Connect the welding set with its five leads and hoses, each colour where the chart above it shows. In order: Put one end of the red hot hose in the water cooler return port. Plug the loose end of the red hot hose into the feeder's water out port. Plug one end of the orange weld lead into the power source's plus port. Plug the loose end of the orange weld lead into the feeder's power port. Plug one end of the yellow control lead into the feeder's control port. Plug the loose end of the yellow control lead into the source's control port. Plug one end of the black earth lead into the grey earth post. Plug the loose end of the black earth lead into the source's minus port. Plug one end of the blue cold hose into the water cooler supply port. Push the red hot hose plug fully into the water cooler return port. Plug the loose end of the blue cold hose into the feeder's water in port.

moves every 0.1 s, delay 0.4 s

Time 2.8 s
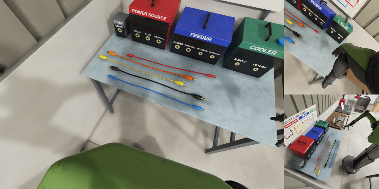C562 R646647288500600499532501595096t515488623i521606624m504606625r487607622e627544220 E518561

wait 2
Ri501500500r500489501
Ri502500500m501500500r500458494
Ri502500500m502500500r502437467
Rr503451448
Rr502479458
Rr501497480
Rr500499493
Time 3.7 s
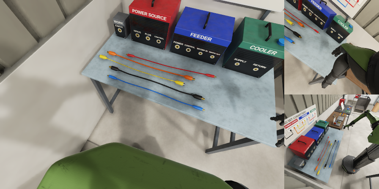C562 R646647288500600498532501595096t515488623i523605624m505606625r487575620e627544220 E518561

Rr500500495
E491499
E467498
E433496
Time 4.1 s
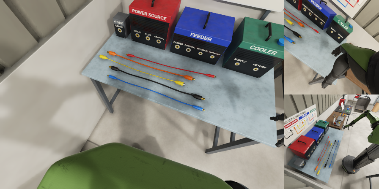C562 R646647288500600499532501595096t515488623i523606624m506606625r490540570e627544220 E518561

E400494
E377492
E368491
E375492
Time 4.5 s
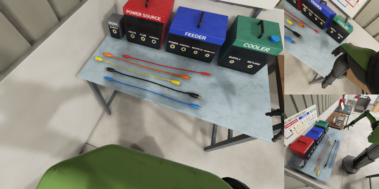C561 R642647298500600499525501597096t515488623i523606624m506606625r490540566e628544229 E514561

E396493
E431496
hold
hold
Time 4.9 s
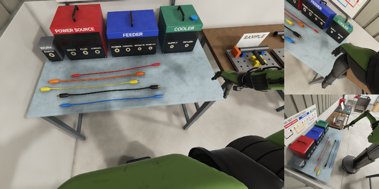C559 R593648359501600499475501597096t515488623i523606624m506606625r490540566e614544291 E485559

hold
hold
hold
hold
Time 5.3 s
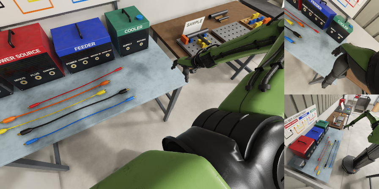C558 R552648380501600499447501585096t515488623i523606624m506606625r490540566e592544322 E467558

hold
B505500506
B518500519
R498500501 B533501535
R495502505 B546502549
R493502506 B554503559
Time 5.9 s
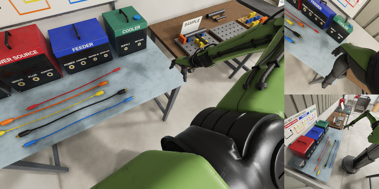C558 R551648381501600499447501585096t515488623i523606624m506606625r490540566e591544323 E467558

B558503562
B556503559
B550502552
B538502540
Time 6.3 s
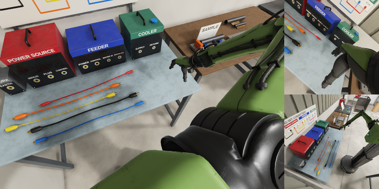C558 R550648381501600500447501584096t515488623i523606624m506606625r490540566e594545319 E467558

B524501526
R503499497 B510500507
R505499496 B509500490
B518500476
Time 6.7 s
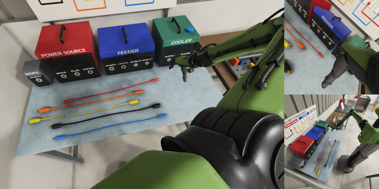C559 R551648380502600499447502584096t515488623i523606624m506606625r490540566e595544319 E467558

B531499462
R497503505 B541498449
R497503506 B550498440
B557497433
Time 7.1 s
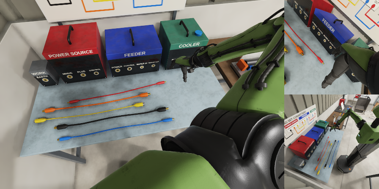C558 R551648381501600499447501585096t515488623i523606624m506606625r490540566e590544324 E467558

R502500499 B562496426
B563496424
B562496427
B559496430
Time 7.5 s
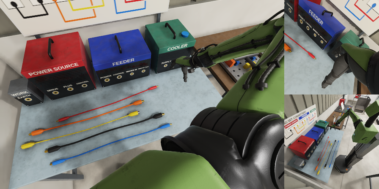C558 R552648381502600499447501585096t515488623i523606624m506606625r490540566e592545322 E467558

B553497437
B545498447
B535498458
B523499471
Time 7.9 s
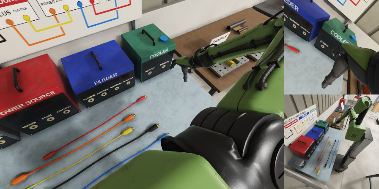C558 R552648380501600499447501585096t515488623i523606624m506606625r490540566e591545322 E467558

R500498498 B512499487
R498497498
R498498498
hold
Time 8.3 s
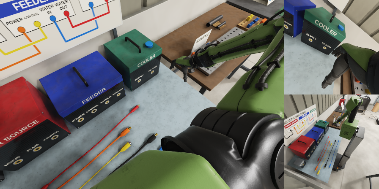C559 R552649380501600499447502585096t515488623i523606624m506606625r490540566e592545322 E467558

hold
hold
R495502498499500496500t500501501i500499501m500499500 B500500500
R491504494500499494500t500503501i500498501m500497500
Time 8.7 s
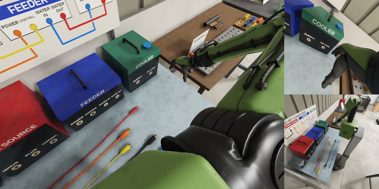C558 R551648381501600499447501584096t515488623i523606624m506606625r490540566e591544323 E467558

R495502493503500497500t500506502i500495502m500496501
R502500494506501503500t500502500i501499500m500498500
R506500494509501509500
R503503494511501513500t500499500m500501499
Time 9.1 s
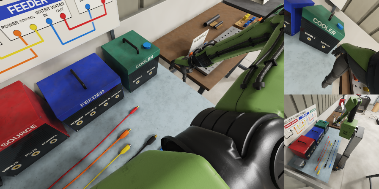C558 R549649380505600499446504584096t515489623i523605624m506606625r490540566e589543324 E467558

R492506492513501513500i500503499m500499500
R480509492513501511500t500504501i500501499m500496500
R471513488513502506500i500500499m500495500
R468517485511503501500t500505500i500497499m500495500
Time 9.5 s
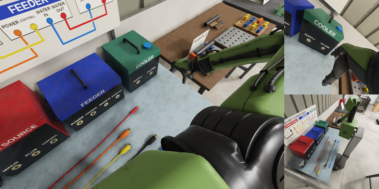C558 R550649378498600509448492585094t515492624i524599626m506603625r490540566e597549317 E467558

R468517483509503497500t500504499i500498498m500495500
R468517482507502494500i500496498m501495500
R466518481504502493500t500505500i500499499m501495500
R464519481501502492500t500507500i500495500m500495500
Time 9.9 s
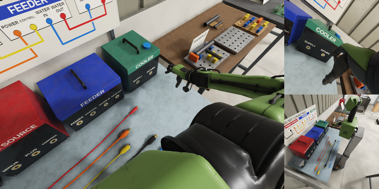C558 R541654374486595527452470582087t515495625i523596627m506599625r490540566e606577297 E467558

R463518480499501491500t500507500i500495500m500495500
R461518479497499491500t500509500i500491500m500491500
R459520479495497490500t500504500i500498500m500498500
R458522478493495490500t500515499i500493500m500493499r500501498
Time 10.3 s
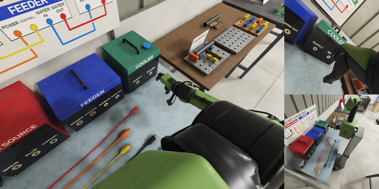C558 R527661366496593536453467581077t515501624i523593625m507593625r490540566e595605280 E467558

R456523476493491490500t500506500i500493500m500494500r500501500
R455523476493488491500t500511500i500488500m500488500r500500501
R456522476494488494500t500502501i500489500m500489501
R459519477495490497500t500502500i500495500m500495500
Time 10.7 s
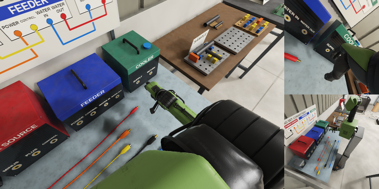C558 R511670358508595531447478582062t515509624i523586625m506586625r490540566e574625269 E467558

R468515482496494500500t500502500i500497500m500496500
R477510487497497502500t500503500
R488505492t500504500
R496501497t500506499i500496499m500497499r500500499
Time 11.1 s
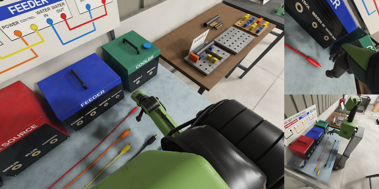C558 R493680348515596523433492574038t515519624i523572625m506573625r490540566e551634262 E467558

R499500499t500501500i500499500m500499500
hold
R499502500
R499510500499500499500m500501500
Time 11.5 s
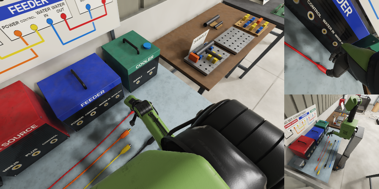C558 R485683343513597521430494571033t515523624i523571625m506571625r490540566e541635258 E467558

R500519500498500499500r500500501
R500523501498500499500
R500522501498500499500
R500518500498500499500
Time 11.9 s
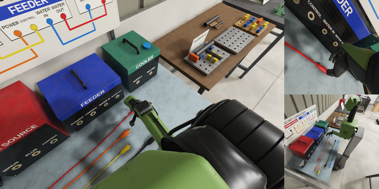C558 R484684343512597521430494571031t515523624i523570625m506570625r490540566e541635258 E467558

R500513499
R500506500
hold
R501503500499500499500t500504500i501496500m500496500
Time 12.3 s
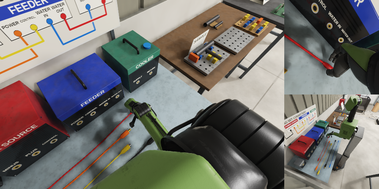C558 R484693343514597517430498571032t515523624i523570625m506571625r490540566e539635260 E467558

Rt500505500m500495500
R501503499t500505500i500495500m500495500
Rt500504500i500495500m500495500
Rt500504500i500495500m500495500
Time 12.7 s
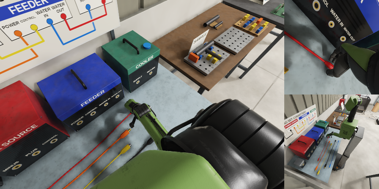C558 R484695344514597517430498571032t515523624i523569625m506570625r490540566e538635261 E467558

Rt500504500i500494500m500495500
Rt500504500i500493500m500495500
Rt500499500i500493499m500500499
Ri500491499m500501500
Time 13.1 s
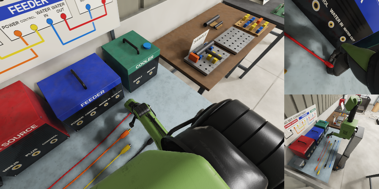C558 R484695344514597517430498571021t515529624i524566626m506564625r490540566e538635261 E467558

Ri500492499
Rt500507498i499497498m500497499r500500499
Rt502523493i498491496m499490496r500500497
Rt504535485i497485493m499484492
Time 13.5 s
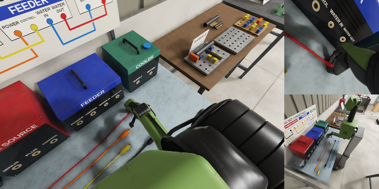C558 R484695344514597517430498571017t515530625i524561626m507561625r490540566e538635261 E467558

Rt505538482i496480492m499482491r500500497
Ri496480491r500500497
R503499499500500499500r500500497
R503489501501500500500r500500497
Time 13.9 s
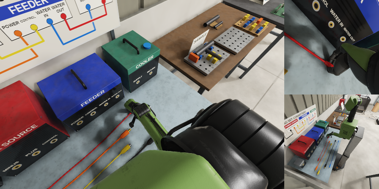C558 R484695344514597517430498571013t515532624i524559625m506560625r490540564e538635261 E467558

R504478504503500500500t505535484i498481492m497483492r500501497
R508472508504500500500t504528489i499485494m497487494r500501497
R509476508503501499500t504526489m497488494r500501497
R506487505r500501498
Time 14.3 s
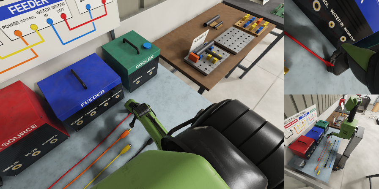C558 R484694343515597517430498571012t515533624i522559625m509560625r490540561e538635260 E467558

Ri498486495
hold
Rr500501499
hold
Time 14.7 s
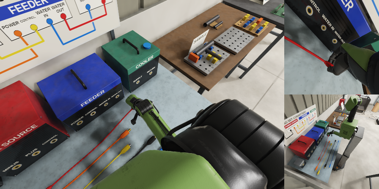C558 R487684346515597521430495571012t515532624i524559625m507560625r490542557e542635261 E467558

hold
R501500502501498498500
R503499504502496495500
R506498507502493491500
R509498510502490488500
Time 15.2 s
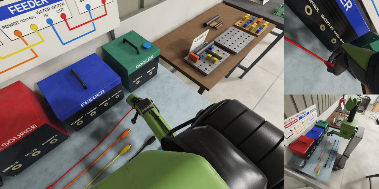C558 R488684346515597521430495571012t515532624i524559626m507560625r490543556e543635261 E467558

R511498511502489486500
R511498511502488486500
R511498511502488486500
R511498511501488486500
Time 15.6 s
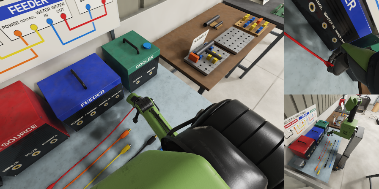C558 R490684349522594525424501565012t516532624i525559626m507560625r490543556e543635263 E467558

R511498511501488486500
R511497511501488487500
R512498511500488487500
R512498512500488486500
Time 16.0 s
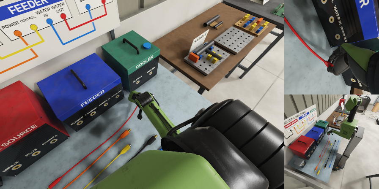C558 R495683353536587533416516551012t516532624i525559626m507560625r490543556e543635268 E467558

R512498512500488486500
R512498511499488487500
R512498511499488487500
R513498511499487487500
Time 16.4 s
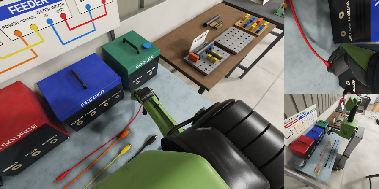C558 R500682358546579541413533536012t516532624i525559626m507560625r490543556e543634273 E467558

R513498512499487487500
R513498512498488487500
R513498512497488487500
R513498512497487487500
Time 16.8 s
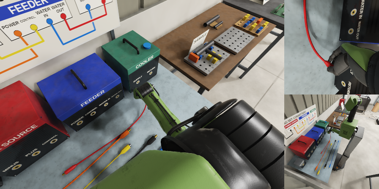C558 R506682363552569549416550519012t516532624i525559626m507560625r490543555e542633278 E467558

R513498511497487487500
R513497511497487488500
R514497512496487488500
R514497513496487488500t502526490i497485494
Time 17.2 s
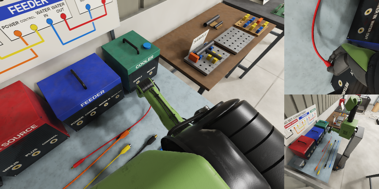C558 R511681368555561557425566502012t516532624i525559626m507560625r490543556e542632284 E467558

R515498514496487488500
R515499516495487488500
R517502522496489489500
R518506528499492492500
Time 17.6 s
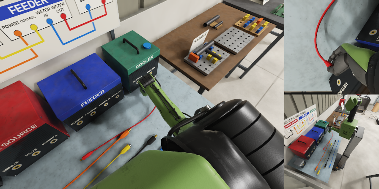C558 R517680373553554565439578485012t516532624i525559626m507560625r490543555e543630289 E467558

R515507526500495495500t503528489i496484494m499487494
R510506520501498497500t503532486i496482493m499486493
R505503511t504535484i495480492m498484492
Rt504535483i495480491
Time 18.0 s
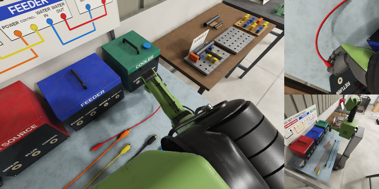C558 R525680382550550571457585471012t516532624i525559626m507560625r490543555e542628296 E467558

Rt503527489i497484493m499488494
Rt502526490m501490495
hold
hold
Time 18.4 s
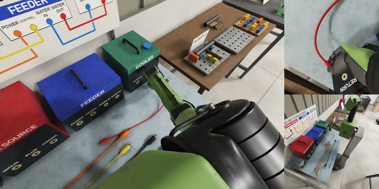C558 R529682389549547573460587470012t516533624i522560626m505559625r490543555e541624302 E467558

hold
R496500504499498499500
R493501508498497499500
R489501512496495499500
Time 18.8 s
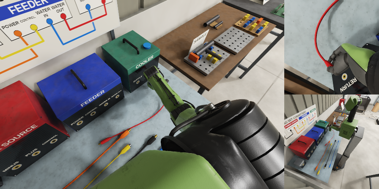C558 R529682389549547573460587470012t516532624i524559626m506559625r490543555e541625302 E467558

R488501514496494498500
R488499513497496499500
R491499510498498500500
R492499508
